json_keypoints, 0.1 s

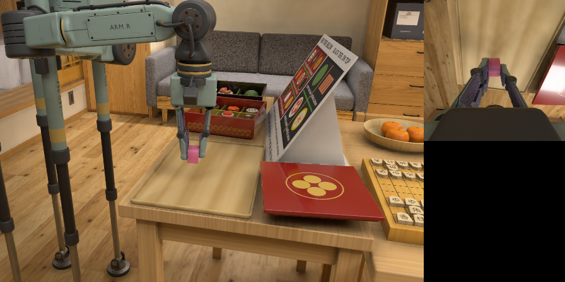R 576 -383 838, 0 0 -100, 99 16 0, 22. Base. Camera 751 -1067 1133, -18 91 -37, 98 21 2
{"arm": {"points": [576.0, -383.4, 958.4, 555.4, -386.7, 838.5, 596.4, -380.1, 838.4]}, "base": [0.0, 0.0, 0.000]}

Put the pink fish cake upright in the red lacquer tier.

{"arm": {"points": [572.6, -357.3, 982.8, 551.9, -360.1, 862.9, 592.7, -354.6, 862.8]}}
